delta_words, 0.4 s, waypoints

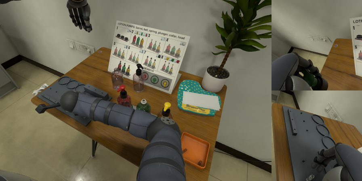R -285 564 421, -10 99 5, -35 -9 93, 26, tips 15 27 124, 23 68 126, 6 68 125, -10 40 66, -21 39 60. L -209 271 637, -1 100 0, 39 0 -92, 21, tips 15 -28 124, 21 -66 125, 4 -62 125, -12 -59 122, -27 -62 109. Base. Camera 604, -1 72 69, 100 1 0

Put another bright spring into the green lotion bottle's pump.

R down 10 tipaway 0 close 3t500498501i500498500m500499500r500500501l500501500 L right 0 close 15t502482494i499515495m500504499r500500500 B500500500
